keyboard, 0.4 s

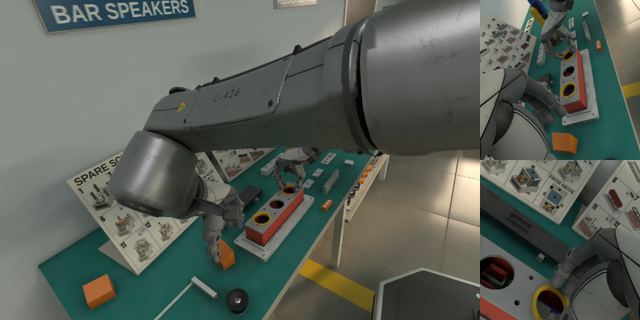R 104 479 657, -2 100 0, -78 -1 63, 29, tips 15 29 134, 25 74 135, 7 75 135, -11 43 71. L -63 346 333, 0 100 0, -30 0 -95, 66, tips 12 -10 134, 26 -92 135, 7 -92 135, -11 -44 71. Base. Camera 565, -5 49 87, 99 11 0

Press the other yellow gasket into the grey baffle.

R> a1 r13 z9 thumb 0 -5 0 index 0 3 0 middle 0 1 0 L> a1
